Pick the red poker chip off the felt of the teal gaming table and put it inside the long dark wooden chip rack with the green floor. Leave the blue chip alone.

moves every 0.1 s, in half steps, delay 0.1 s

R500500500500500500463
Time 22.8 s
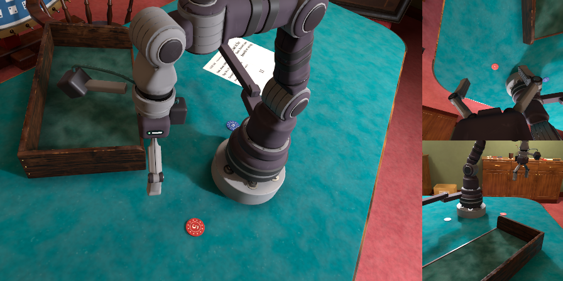C548 R495583312500600500476500597092e534533341

R509512501
R522528502
R542554501
R558580501
R573600501
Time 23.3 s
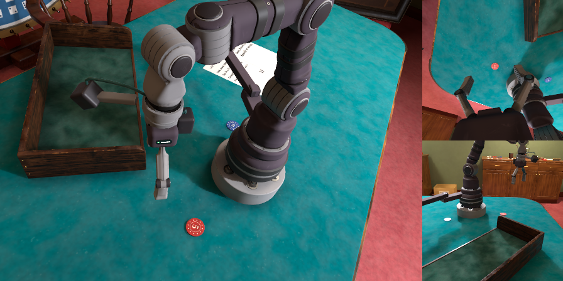C548 R499588312500600500476500597075e536533341

R578610504
R578616504
R575618505
R566618504
R554614504
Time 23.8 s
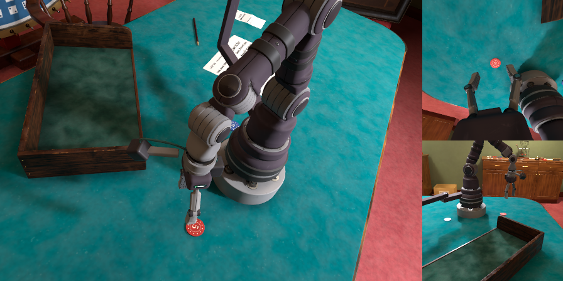C548 R514610313500600500476500597055e538532341

R538600503
R523580501
R512554500
hold
hold
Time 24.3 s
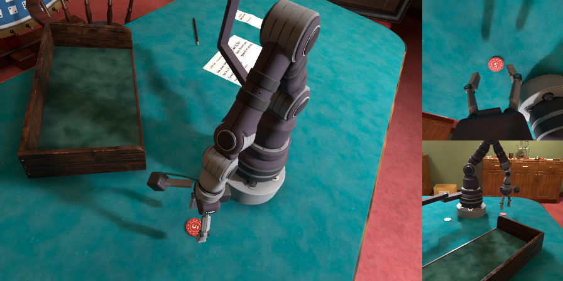C548 R520628313500600500476500597055e532538332

hold
hold
R499502502
R501514506
R504526509
R504536512
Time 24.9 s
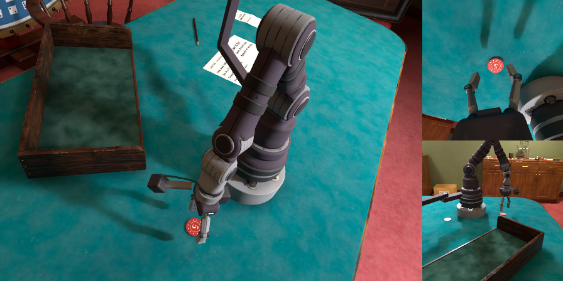C548 R520629313500600500476500597055e531539331

R504538509
R503534507
R501526503
R501516503
hold
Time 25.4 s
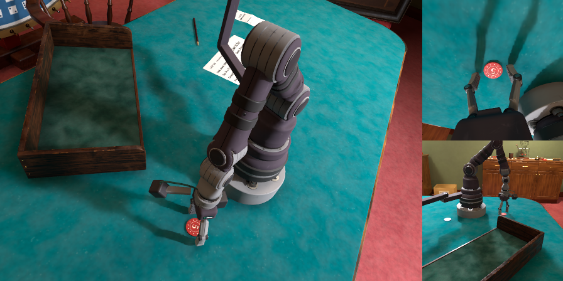C548 R521636315500600500476500597055e527543328

hold
R500502500
hold
hold
R500500500500500500475
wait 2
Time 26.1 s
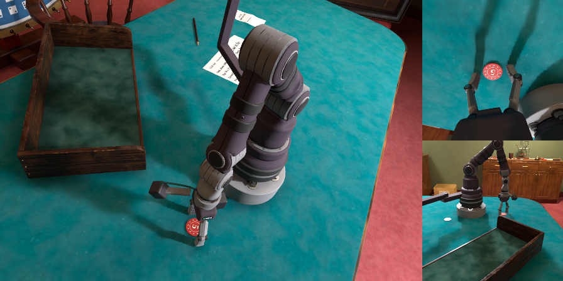C548 R521637315500600500476500597055e527544327

hold
hold
hold
hold
hold
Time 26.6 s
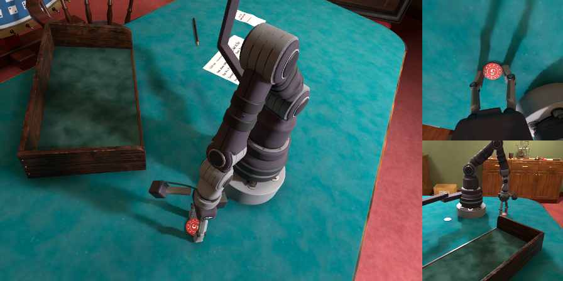C548 R521636315500600500476500597038e527543327

R500500500
R500484500500500500490
R496464502
R490436508
R483418515
R477416521
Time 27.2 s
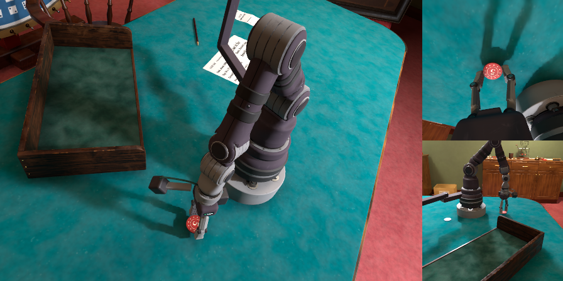C548 R520632315500600500476500597038e529540330

R475428524
R481454519
R488476511
hold
hold
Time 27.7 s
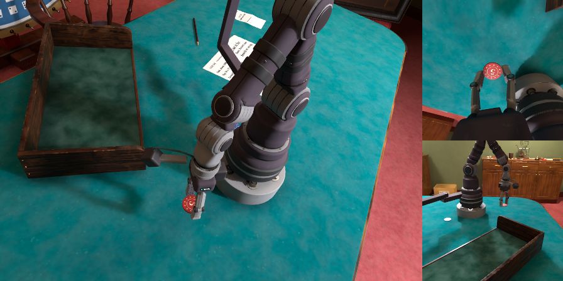C548 R516619319500600500476500597037e536533339

hold
hold
R484486514
R466472531
R443458554
R422450571
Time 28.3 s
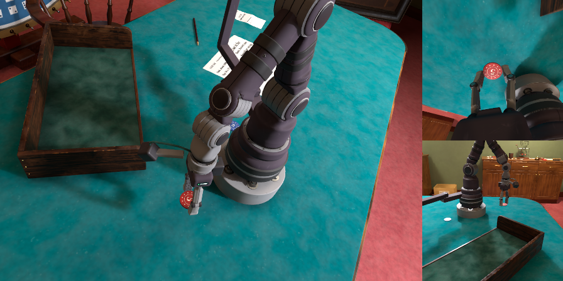C548 R514617321500600500476500597037e536533341

R408452586
R398458594
R392468600
R390478603
R389488605
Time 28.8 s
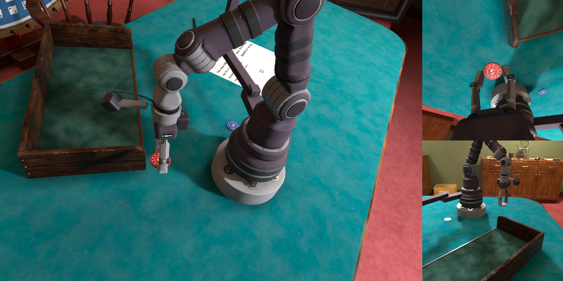C548 R497609336501600499476501597037e533533346

R389498605
R390514603
R394534601
R408560589
R426584572
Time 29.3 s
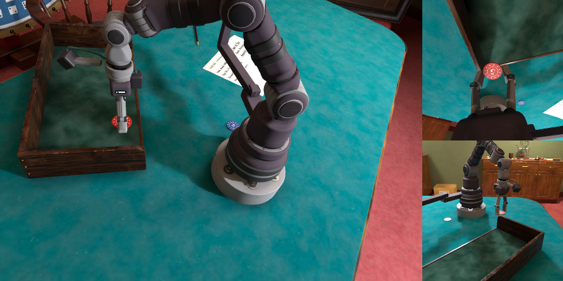C548 R475609356501600500476501597037e518542352

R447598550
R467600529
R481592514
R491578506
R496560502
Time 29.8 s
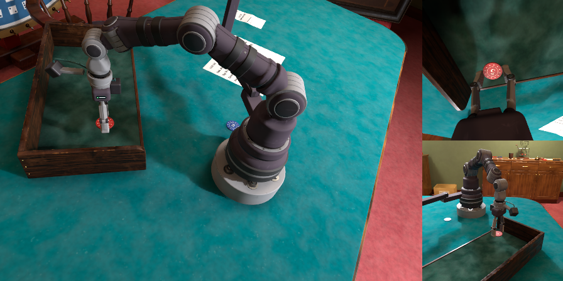C548 R465626367501600500476500597037e507558358

R500544500
R500526500
hold
hold
hold
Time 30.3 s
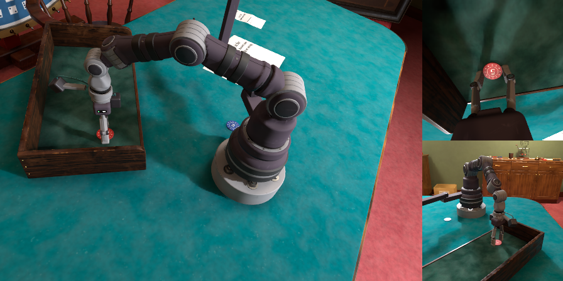C548 R464634367500600500476500597037e505563359

R500502500500500500523
hold
hold
hold
hold
hold
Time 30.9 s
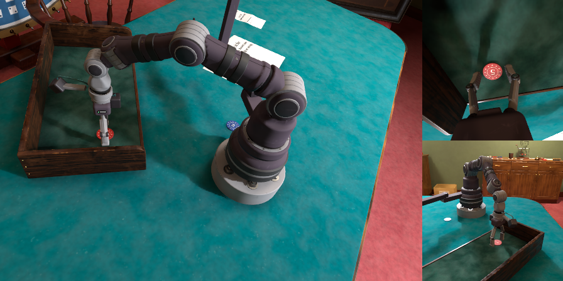C548 R464635367500600500476500597054e505564359

hold
hold
R500496500
R500476500
R500450500
R504414498
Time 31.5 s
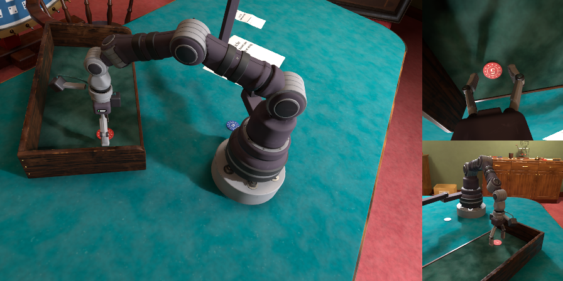C548 R464633367500600500476500597060e505563359

R511388497
R522372495
R532370494
R538386493
R536412495
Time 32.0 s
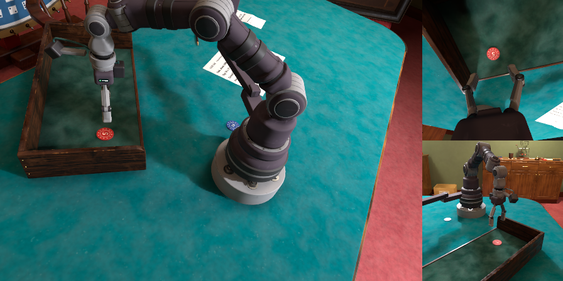C548 R468611366500600500476500597060e511550358

R527446495
R515472498
hold
hold
hold
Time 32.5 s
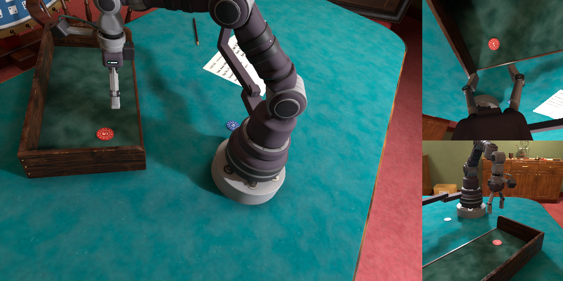C548 R472602366500600500476500597060e517543357

hold
hold
hold
hold
hold
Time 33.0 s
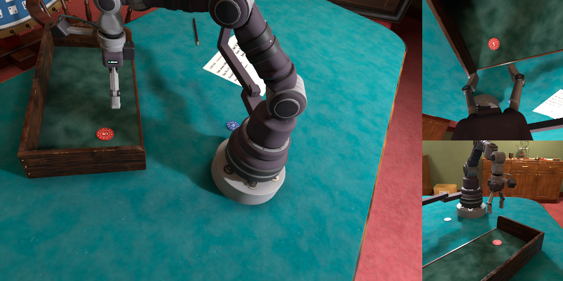C548 R472601366500600500476500597060e517543357

hold
hold
hold
hold
hold
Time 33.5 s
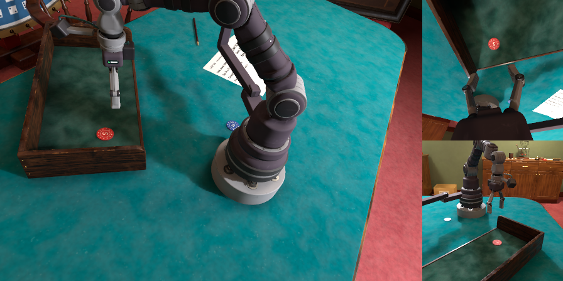C548 R472601366500600500476500597060e517543357

done
